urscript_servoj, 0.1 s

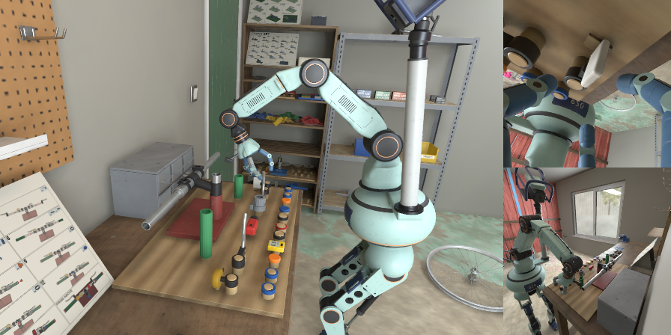R joints -7 36 83 2 85 96, 418 67 960, -54 -1 -84, 1 -100 0, 66, tips 0 -41 146, 36 20 147, -35 20 147. Torso joints 267. Base. Camera 249 1255 1410, 16 -93 -34, -98 -19 5
servoj([-0.1217, 0.6266, 1.4557, 0.0427, 1.4786, 1.6734])
rq_move(137)
set_thumb([0.000, -0.041, 0.146])
set_index([0.036, 0.020, 0.147])
set_middle([-0.035, 0.020, 0.147])
set_torso([0.267])
set_base([0.000, 0.000, 0.0000])

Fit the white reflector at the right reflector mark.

servoj([-0.1214, 0.6283, 1.5023, 0.0429, 1.4428, 1.6718])
rq_move(136)
set_index([0.036, 0.021, 0.147])
set_middle([-0.036, 0.021, 0.147])
